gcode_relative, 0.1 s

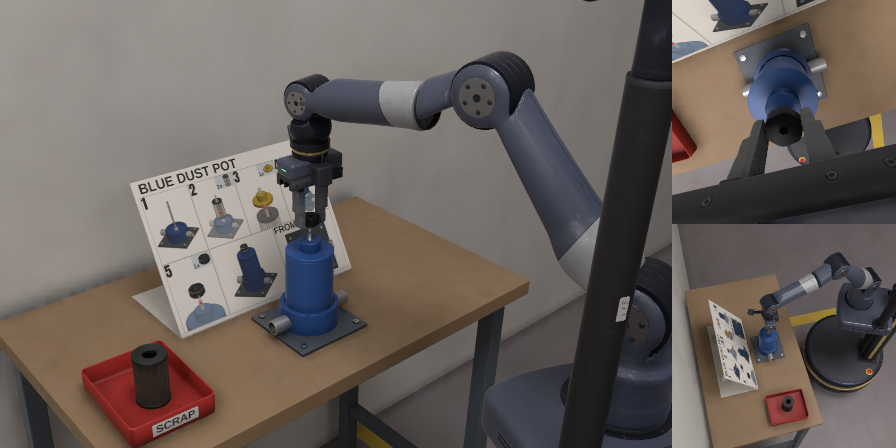R 533 342 226, -1 -1 -100, 35 -94 0, 34. Camera -720 712 866, 85 -28 -45, -31 -95 2

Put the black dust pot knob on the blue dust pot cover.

G91 G1 X0.4 Y0.0 Z-2.0 A0.0 B0.0 C0.0 S0.0
